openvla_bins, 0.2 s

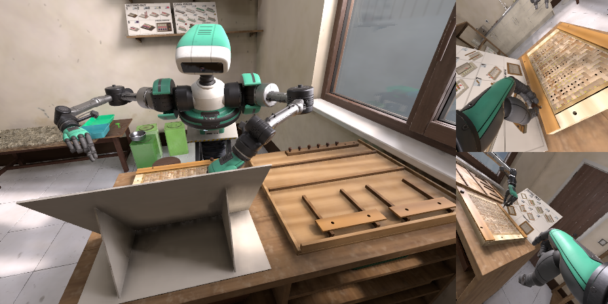R -494 18 749, 39 91 13, 61 -15 -78, 50, tips 15 2 124, 15 91 125, 6 44 74, -9 40 66, -21 40 59. L -22 116 621, 0 88 48, 98 -9 17, 5, tips 15 -36 124, 23 -55 125, 6 -57 125, -10 -43 56, -22 -42 51. Base. Camera 476, -4 -87 -49

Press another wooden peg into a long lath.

128 128 128 128 128 128 133 128 128 128 128 128 128 128 128 128 128 128 128 128 128 128 126 129 128 127 129 126 0 128 128 128 128 128 128 128 128 128 128 128 128 128 128 128 128 128 128
